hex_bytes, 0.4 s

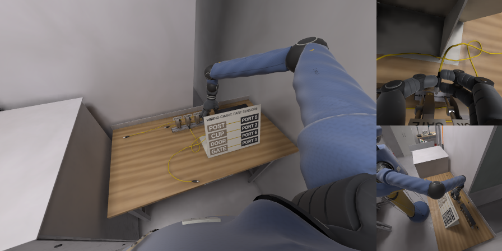R 156 731 693, 0 96 -28, -92 -11 -37, 3, tips 0 -15 159, 15 10 161, -15 11 161. Base. Head -15 48. Camera 849, 0 75 66, 100 0 0

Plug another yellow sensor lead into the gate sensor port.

778725A4C8DE65381FFFF800800800800800800800800800800800800800800
